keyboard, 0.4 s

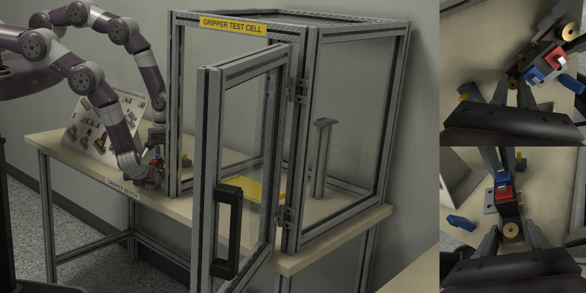R -208 690 1655, 19 62 76, 97 0 -24, 58. L -180 657 1768, 0 100 1, -94 1 -34, 22. Base. Camera 711, 1 32 95, 100 -4 0

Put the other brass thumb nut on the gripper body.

R> x18 L> d1 f2 x22
